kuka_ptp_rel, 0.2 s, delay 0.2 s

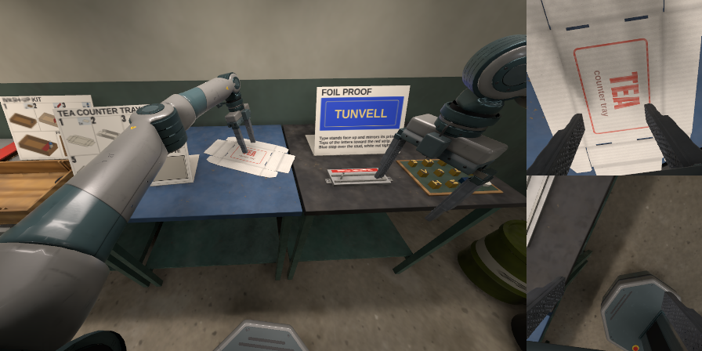R joints 114 60 -91 126 -69 99 -49, 449 -302 192, 0 0 -100, -90 -44 0, 128. L joints 91 12 -87 33 -77 91 -84, 809 139 61, -7 -25 -97, 97 -26 0, 80. Torso joints 630. Base. Head 6 43. Camera 138 7 510, 72 7 -69, 10 -100 0

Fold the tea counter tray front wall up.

R: PTP_REL {A1 -0.02, A2 -0.02, A3 -0.01, A4 -0.06, A5 -0.02, A6 0.00, A7 -0.04}
L: PTP_REL {A1 -0.01, A2 -0.10, A3 0.00, A4 -0.23, A5 0.00, A6 0.03, A7 -0.12}
